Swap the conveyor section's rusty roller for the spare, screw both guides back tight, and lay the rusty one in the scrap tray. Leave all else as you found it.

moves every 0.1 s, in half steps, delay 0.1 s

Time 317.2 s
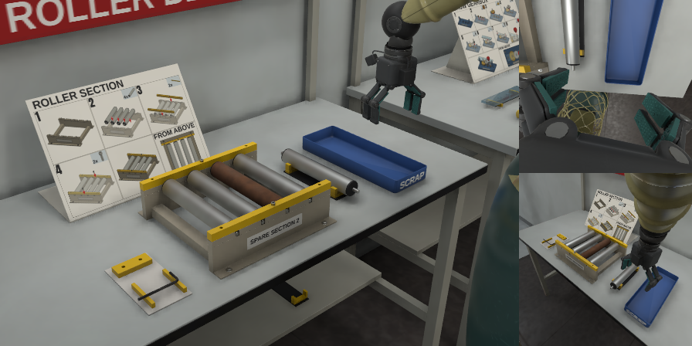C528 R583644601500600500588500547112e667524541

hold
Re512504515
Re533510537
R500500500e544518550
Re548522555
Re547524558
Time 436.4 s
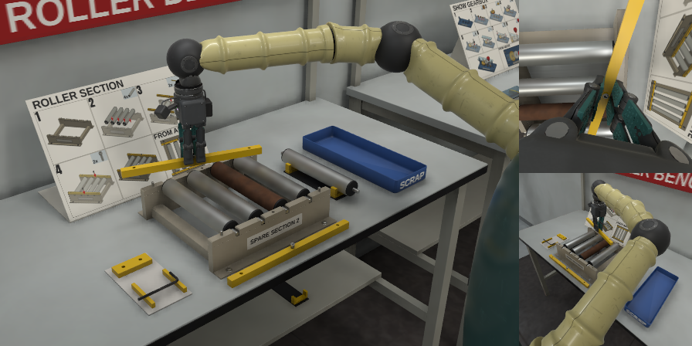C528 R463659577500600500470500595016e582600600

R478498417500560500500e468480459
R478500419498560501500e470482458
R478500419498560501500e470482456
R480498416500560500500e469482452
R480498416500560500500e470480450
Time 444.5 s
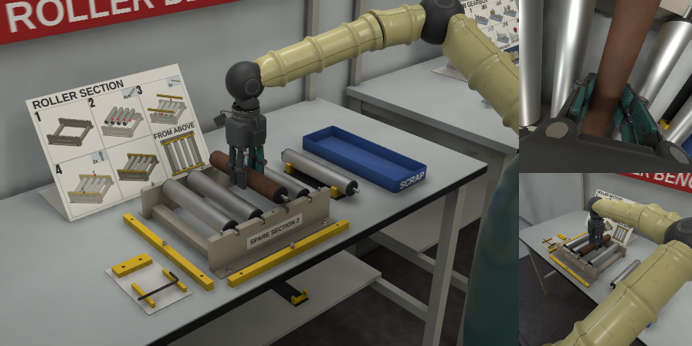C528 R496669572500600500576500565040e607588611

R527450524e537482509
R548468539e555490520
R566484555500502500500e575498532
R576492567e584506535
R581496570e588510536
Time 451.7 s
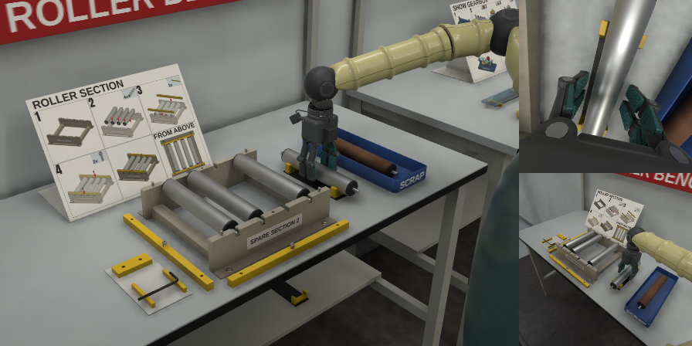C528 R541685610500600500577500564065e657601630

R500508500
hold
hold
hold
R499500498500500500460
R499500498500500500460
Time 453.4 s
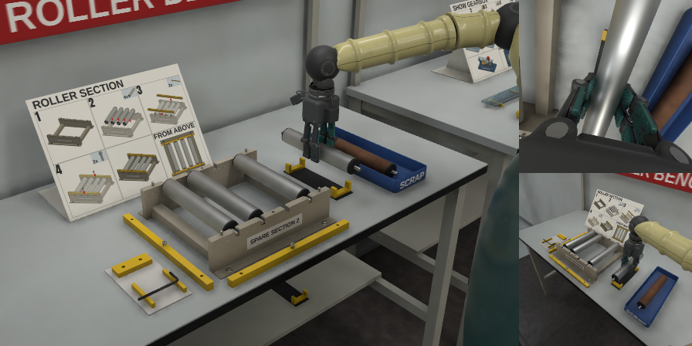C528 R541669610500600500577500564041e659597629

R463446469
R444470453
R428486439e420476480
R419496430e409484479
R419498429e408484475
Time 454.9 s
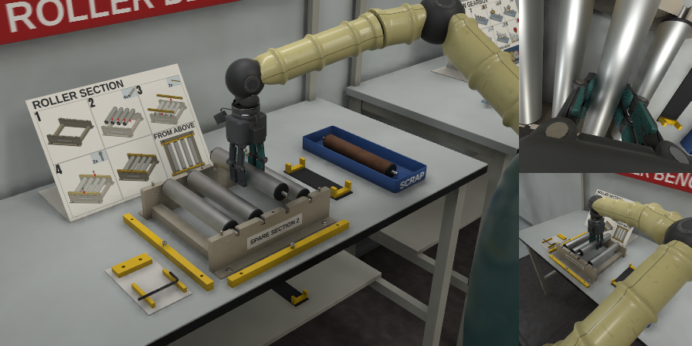C528 R496668572500600500577500564041e607587611

R501508502
hold
hold
R501496498
hold
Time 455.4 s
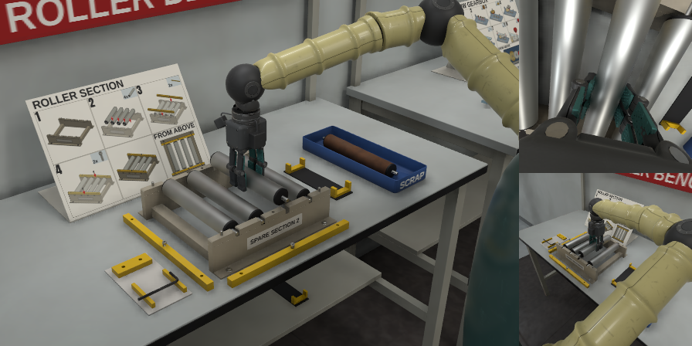C528 R496670572500600500577500564041e607588611

hold
R500502500
R500508500
R498514501500498500500
R498518501
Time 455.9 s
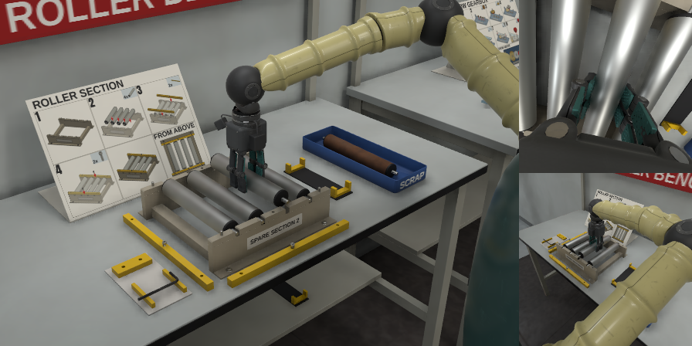C528 R496672572500600500577500564041e607589611

R498520501e495514505
R499518498
R499514498
R499510498
R500504500
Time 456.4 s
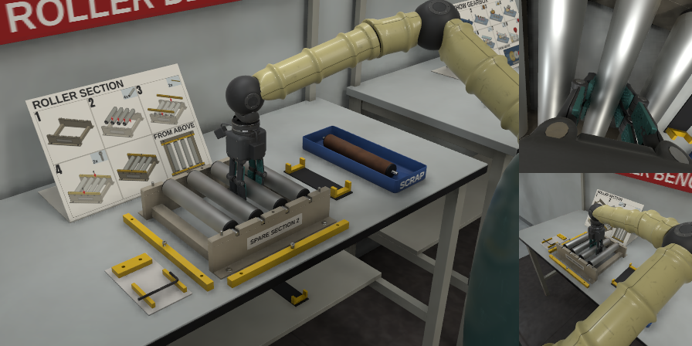C528 R495677572500600500577500564041e606591612

hold
hold
R499504498500500500514
R499504498500500500509
hold
hold
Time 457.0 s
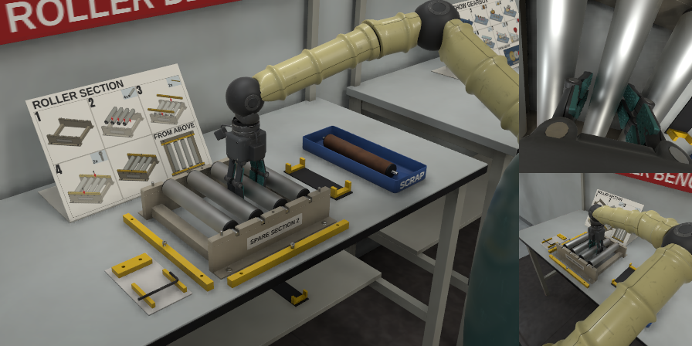C528 R495678572500600500577500564054e605592612

R500488500
R500470500
R499446496e509480494
R498424494e508474490
R488420487e497470482
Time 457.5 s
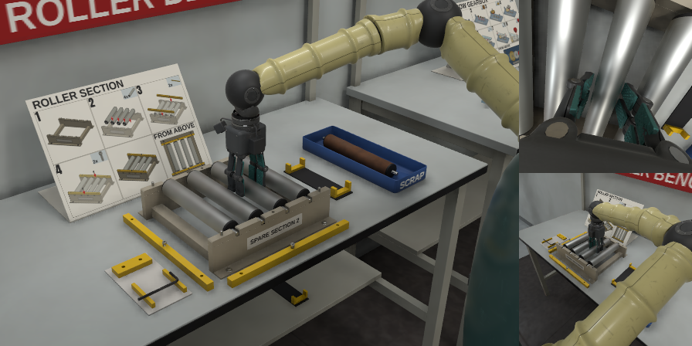C528 R495672572500600500577500564050e607589611

R472434474e481474474
R456456458e457482464
R437478444e436492455
R429492434e424500448
R423498429e420504443
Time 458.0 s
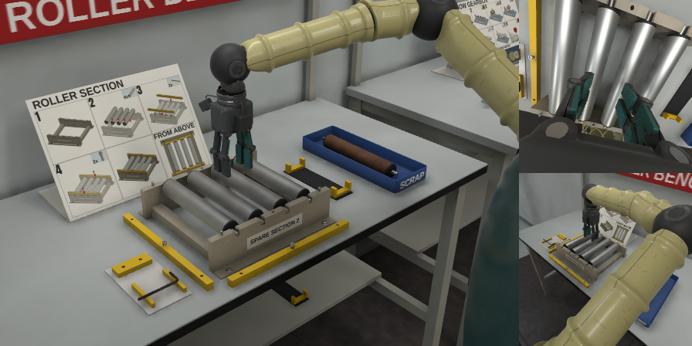C528 R486657564500600500577500564050e599583603

R423498428e419506439
R423498428e423508436
R423500428e424512433
R423498428e425516429
R429504434e434518433
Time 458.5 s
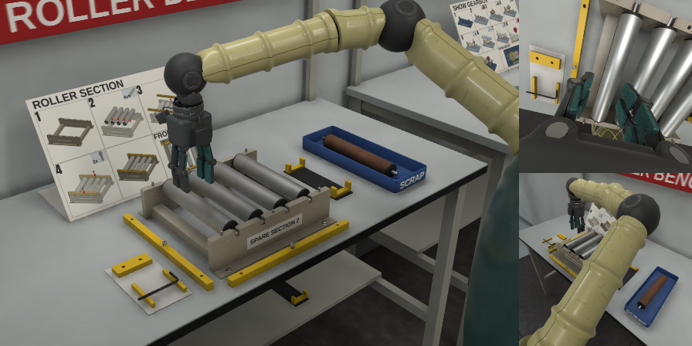C528 R465656545501600500577500564050e577586586

R442516445e446520444
R459532461e459524463
R476546480e473526484
R488556493e485526498
R497562497e489526505
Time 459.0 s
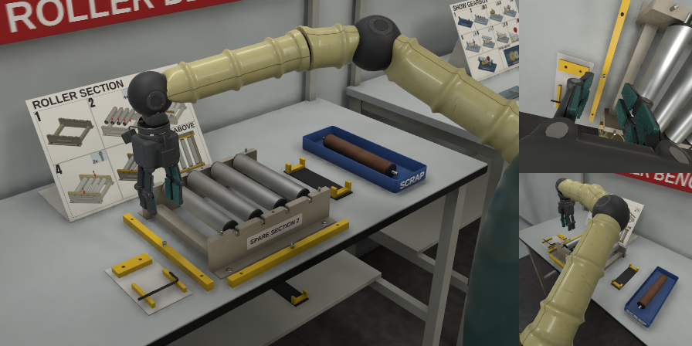C528 R451662532500600500577500564050e563592573

R499554498e494524508
R500536500
R501520502
hold
hold
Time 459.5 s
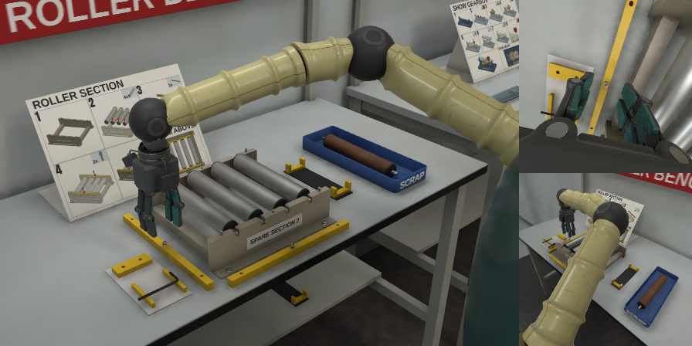C528 R451674531500600500577500564050e562597574

hold
hold
R502506499500500500480
R502516499
R502526499
R501534498
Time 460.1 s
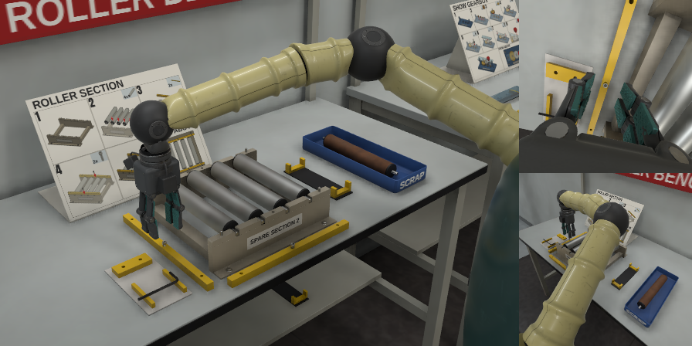C528 R451676531500600500577500564038e562597575

R501534498e495518505
R502532499e496520507
R500528500
R500524500
R500516500
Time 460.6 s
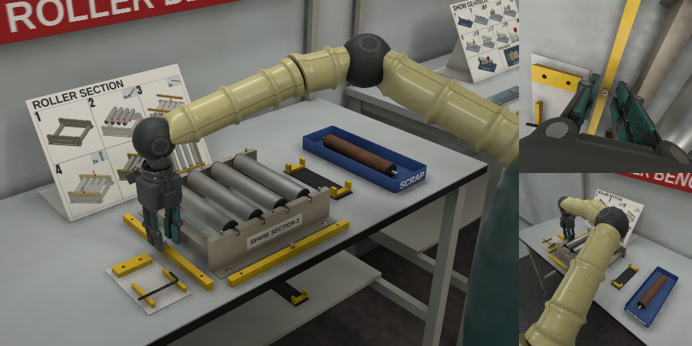C528 R451685531500600500577500564030e560601576

R502512499
hold
hold
hold
R500500500500500500470
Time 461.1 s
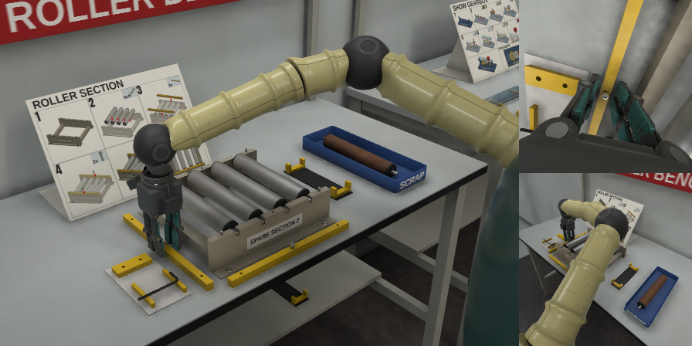C528 R452688531500600500577500564030e560602576

hold
hold
hold
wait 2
R500488500
R500470500
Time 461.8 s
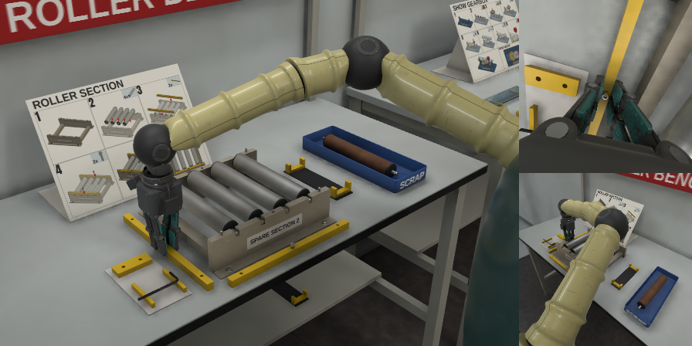C528 R452688531500600500577500564016e560602576

R500444500e508478498
R500420500e509470495
R500406500e512462493
R500404500500498500500e511460489
R503416510502490499500e513468494
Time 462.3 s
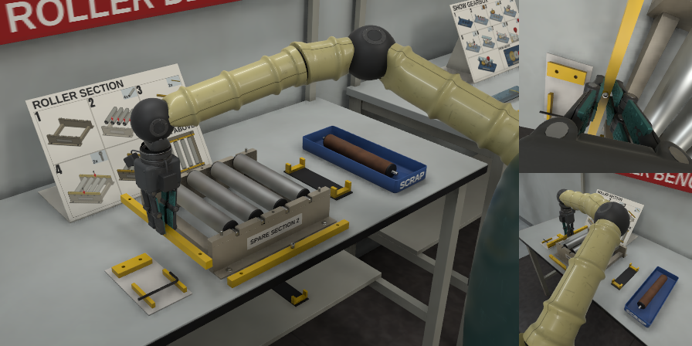C528 R451672531500600500577500564016e562595575

R507434525500480500500
R510456545500468500500
R517476562499456498500
R520490573499446498500e527516549
R521498577500442500500e529522554
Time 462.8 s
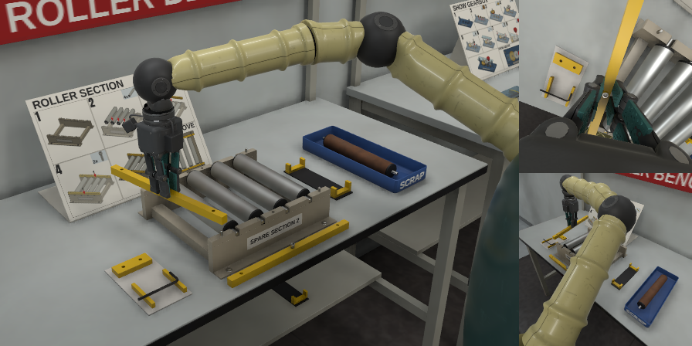C528 R454656540500600500559500581016e568590578

R522500581500440500500e532520551
R522496581500440500500e531518546
R522498581500440500500e530518544
R519500580502442499500e532520541
R519498580502442499500e529518538
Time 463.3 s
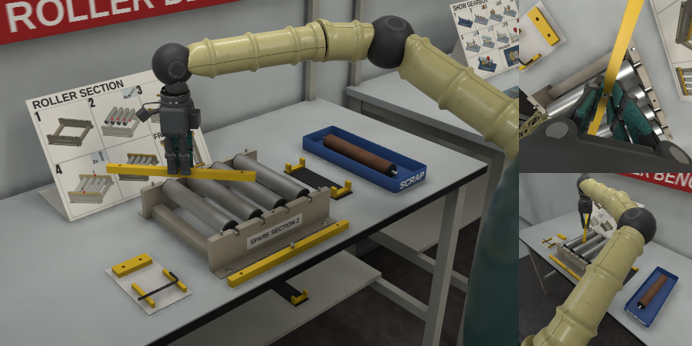C528 R460656562500600499507501600016e576596592

R521498579500440500500e531518537
R522498581500440500500e530518535
R522500581500440500500e530518533
R519504571502448499500e524518529
R514514552502460499500
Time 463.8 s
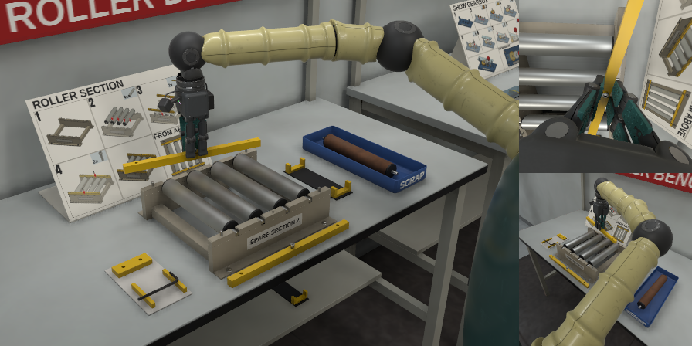C528 R465655584500600499453501588016e584601602

R506524531500476500500
R502530514500490500500
R501528504
R502518499
R501510498
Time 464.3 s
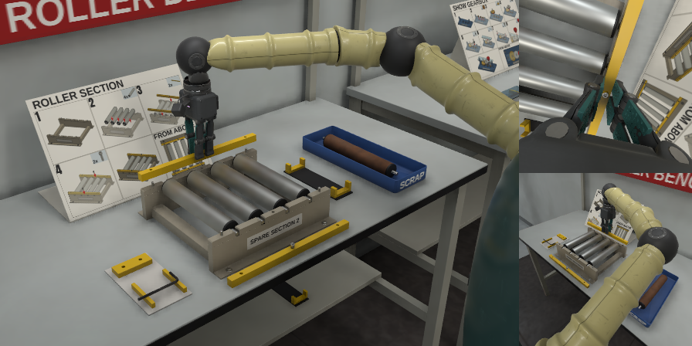C528 R467662592500600500436500577016e587605606

hold
hold
hold
R500500500
R500502500
R500506500
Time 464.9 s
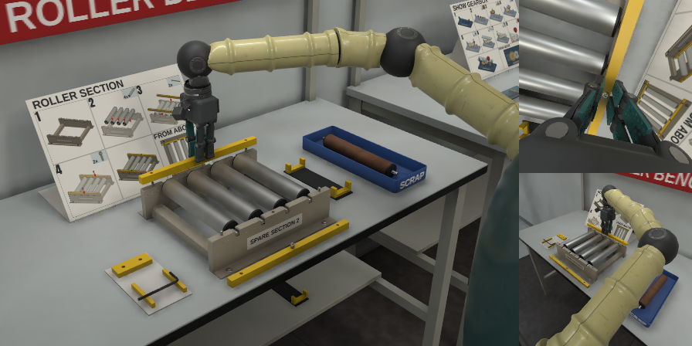C528 R467663592500600500436500577016e587606606

R500510500
R500514500
R500516500e502514506
R500516500
R500510500
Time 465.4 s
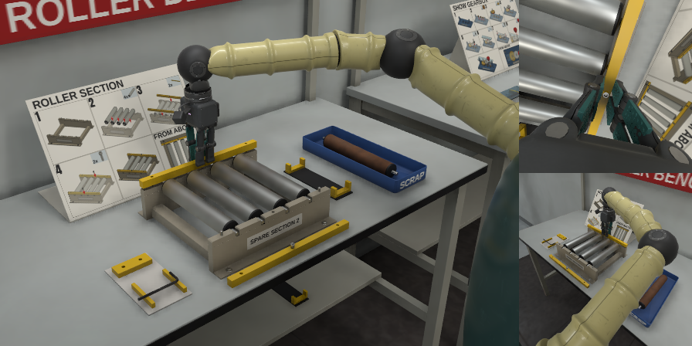C528 R467666592500600500436500577016e587607607

R499502498
hold
hold
R500502500500500500515
R500502500500500500508
hold
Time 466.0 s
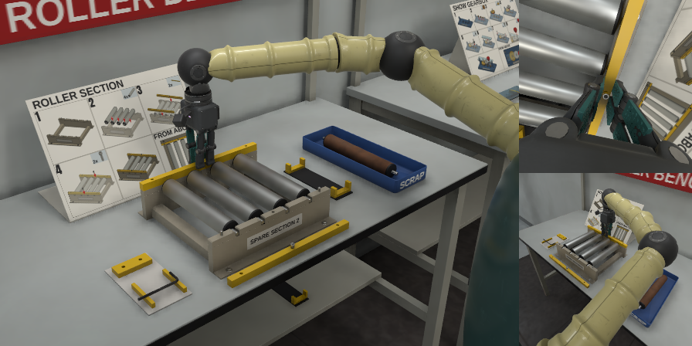C528 R467668592500600500436500577016e587608607

hold
R499498498
R499494498
R500490500
R500488500
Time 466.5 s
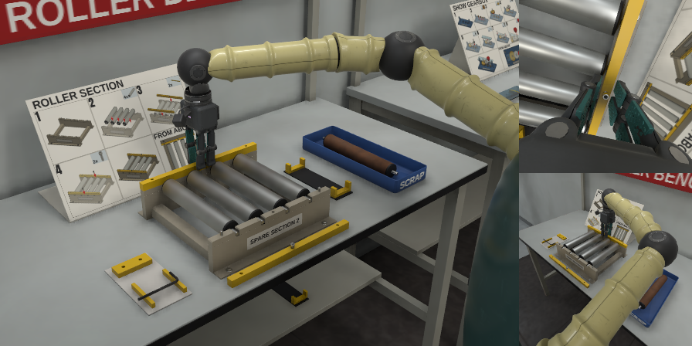C528 R467667592500600500436500577024e587608607

R499490498
hold
R499498498500494500500
R499500496500484500500
R497500490500468500500
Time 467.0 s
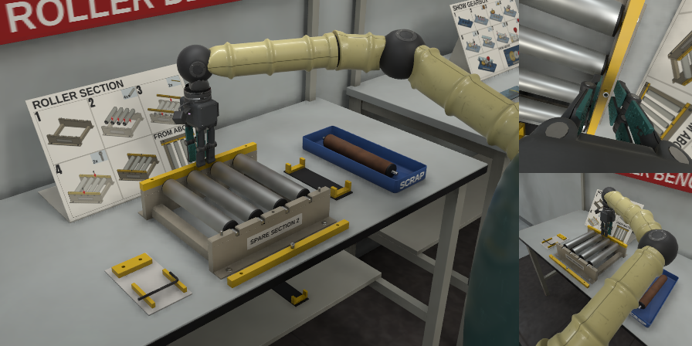C528 R467666592500600500433500575024e587607607

R496502485500452500500e494512500
R496500486500450500500e496514501
R497502490500460500500e496508499
R498502494500476500500e498504499
R499502496500490500500
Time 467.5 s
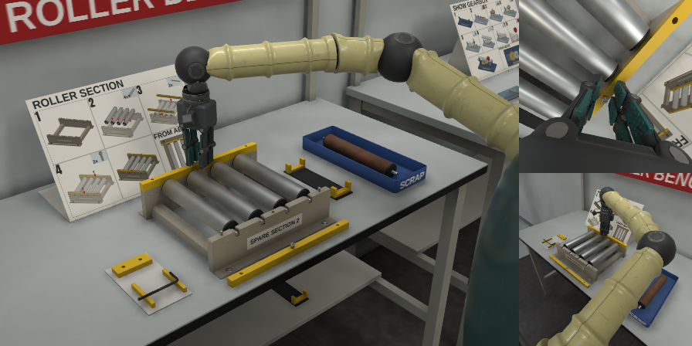C528 R466666589500600500411500545024e586609606

hold
hold
R499500498500500500476
hold
hold
hold
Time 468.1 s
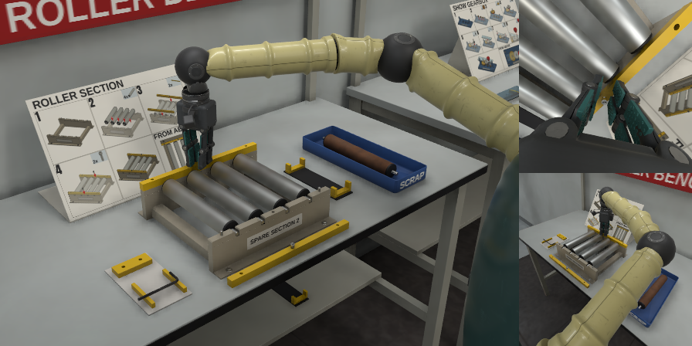C528 R466666589500600500409500542013e586609606

hold
hold
R502500499499526498500e499472490
R497500503499568498500e497438472
R495500505499598498500
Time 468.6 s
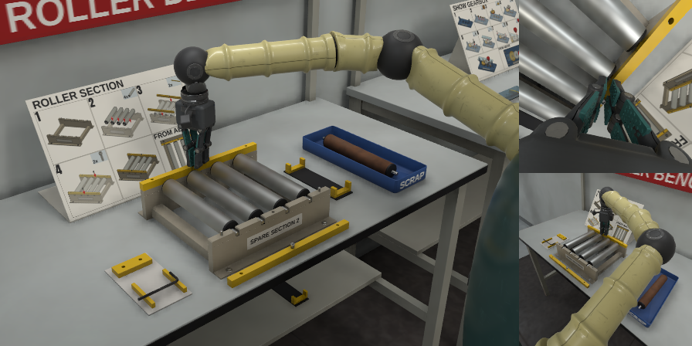C528 R465666589500600499416500554009e585607605

R496500507501608498500
R498498509501608498500
R501498510502608499500e496478486
R503498510500610500500e500482492
R505498509500610500500e499478488
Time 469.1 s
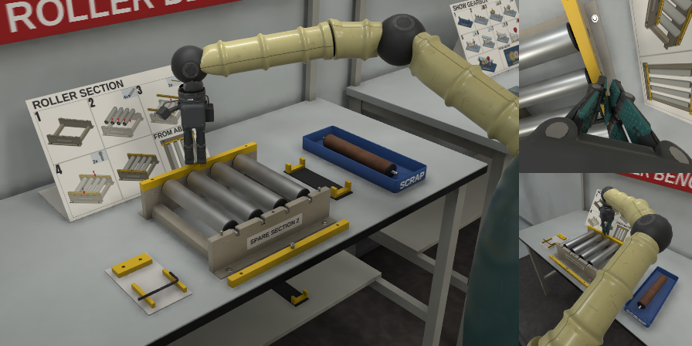C528 R464666592499600500498500600009e584597599

R506498509499610498500e500474485
R508498506499610498500e501476487
R509498504500608500500e503472487
R511498503500608500500e505470486
R512498499500610500500e504468484
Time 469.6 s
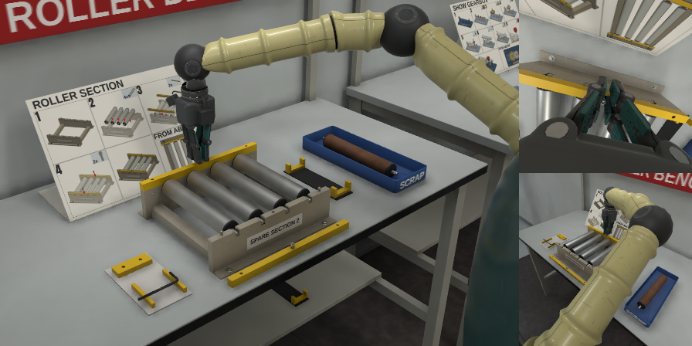C528 R465666595499600500577500563009e584590596

R512498497499608498500e503466481
R511498495500608500500e503464479
R511498493500610500500e502464477
R510498489500610500500e501464473
R507498488498608501500e498464469
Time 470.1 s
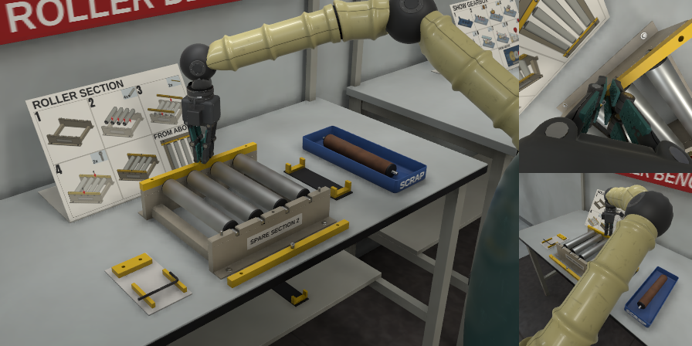C528 R469666596500600501591500459009e586581592

R505498486498610501500e495462464
R502498485500610500500e494462460
R499498488500576500500
R496498493500532500500
hold
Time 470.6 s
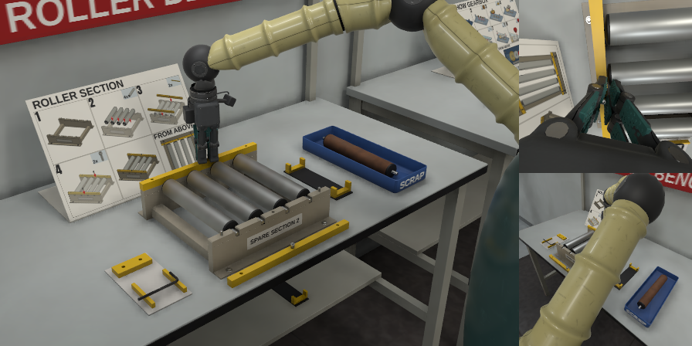C528 R471666594501600500532500405009e585573583

R495498497
R495498497501502502515
R495498497501502502510
R498500499500500500500
hold
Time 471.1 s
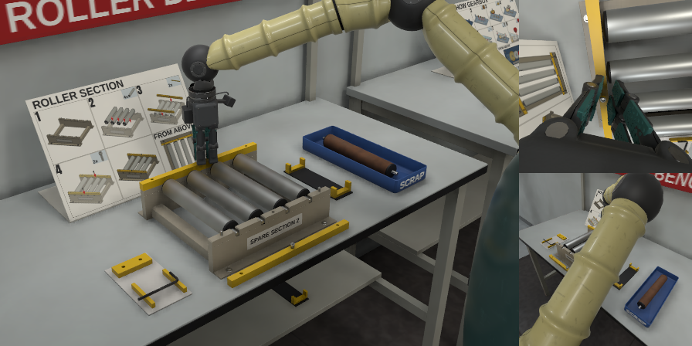C528 R470666593500600500530500405019e584572583

R500500500500498500500
R499498502500464500500
R495498505500420500500e506528531
R494500510500398500500
R492502510498392501500e504540536
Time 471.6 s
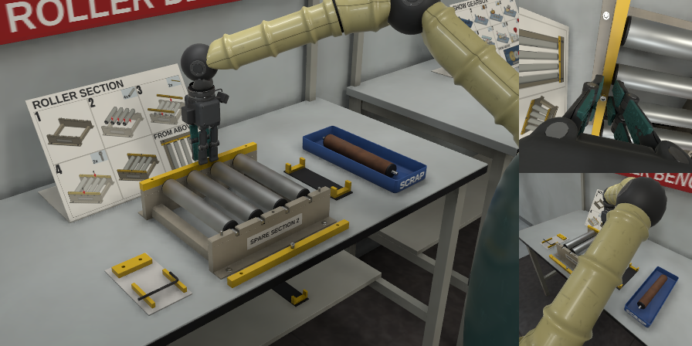C528 R469666594500600501564500423019e585575586

R488500503500392500500e500540531
R488500503500392500500e499538527
R488500501500392500500e496536522
R489500499500392500500e495534520
R488500495500392500500e494532516
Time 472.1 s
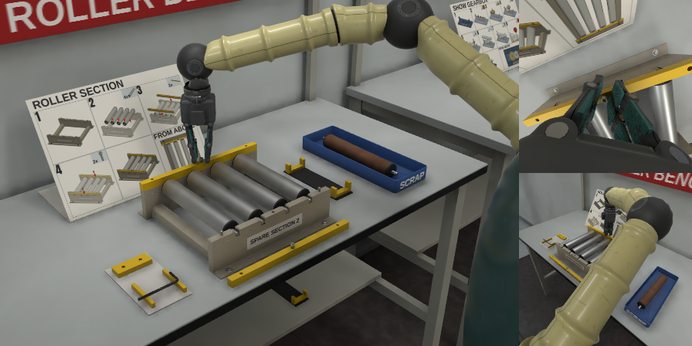C528 R466666596500600500599500514019e585585594

R490500492500392500500e493530514
R492500492500392500500e495528512
R493500489500392500500e497528511
R493500489500392500500e497526511
R497500488500390500500e499524513
